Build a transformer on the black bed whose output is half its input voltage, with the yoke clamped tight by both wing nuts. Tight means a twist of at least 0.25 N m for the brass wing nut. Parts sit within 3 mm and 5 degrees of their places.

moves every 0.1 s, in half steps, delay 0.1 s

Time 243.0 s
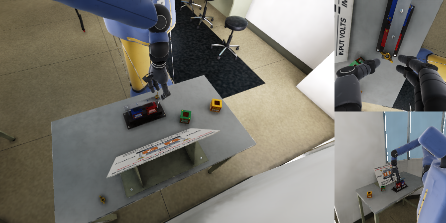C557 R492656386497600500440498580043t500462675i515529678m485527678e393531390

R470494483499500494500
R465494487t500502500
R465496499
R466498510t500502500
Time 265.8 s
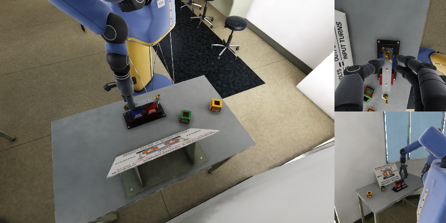C557 R457656370498600501462498592031t500473677i515527678m485525678e372518413

hold
R493496499
R479494491499504498500
R468492488498508497500
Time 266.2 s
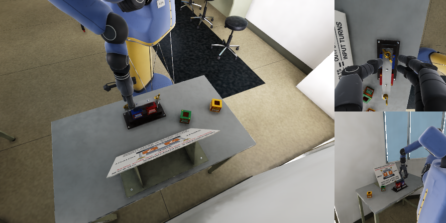C557 R456656370498600501462498592035t500470677i515528678m485528678e372517414

R466492496498510497500
R467494507499510498500
R470496517500508500500
R475496525501508502500
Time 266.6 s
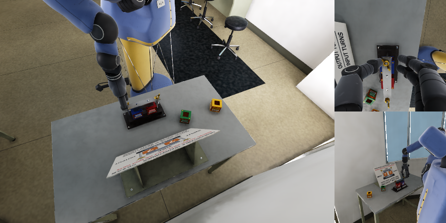C557 R449655368500600500468500595036t500469677i515528678m485528678e368516420

R485496534500510500500t500502499
R497496539500510500500t500504499
R508496539500508500500
R523496533500508500500t500506499
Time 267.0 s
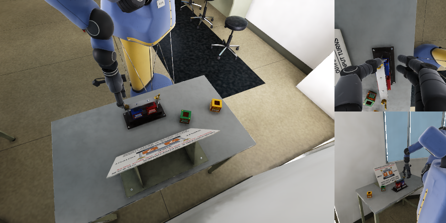C557 R446655374500600500475500597039t500466677i515528678m485528678e364514424

R537498525500508500500t500507498
R539500512501506502500t500502499
R537500497503506501500
R533498486502508499500
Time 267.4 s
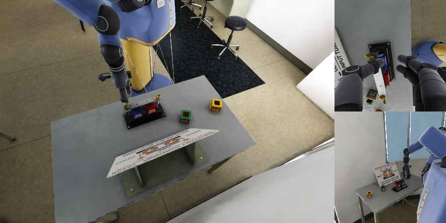C557 R453655379499600500482500598032t500473675i515528678m485528678e367516420

R526500476499508498500t500497501
R516502471500508500500
R502500467500508500500t500496502
R491498471500508500500t500495502
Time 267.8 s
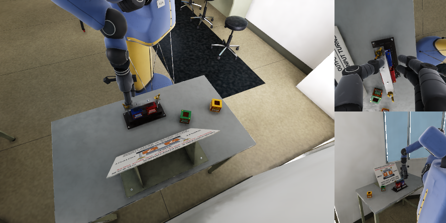C557 R457655374500600501487499599032t500473675i515528678m485528678e370518415

R479498480500508500500t500495502
R473498488498510501500t500496501
R467496498497510499500t500496501
R467494511500508500500
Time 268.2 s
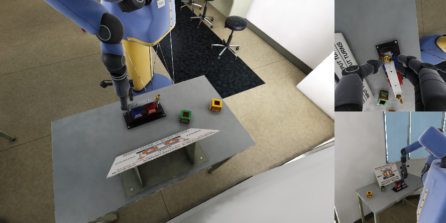C557 R454656368499600501494499600036t500470677i515528678m485528678e369518416

R474494524500508500500t500499500
R486496533500510500500t500502499
R496496537500510500500t500503499
R509496536500508500500t500505498
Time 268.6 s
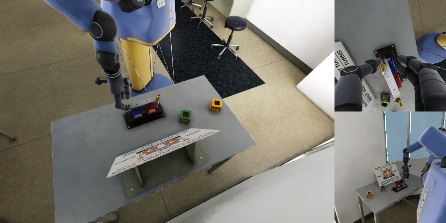C557 R449655372500600501501499600041t500465678i515528678m485528678e365516421

R520498532500508500500t500507498
R531498526500508500500t500508498
R541498516502508499500t500510498
R551498505501504497500t500512497
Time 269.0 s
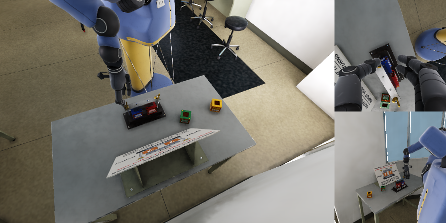C557 R450655378499600500509500600043t500463678i515528678m485528678e365516421

R547500490500502500500t500506499
R529500479500506500500t500499501
R515500473501508497500t500496502
R502498471501508497500t500494502
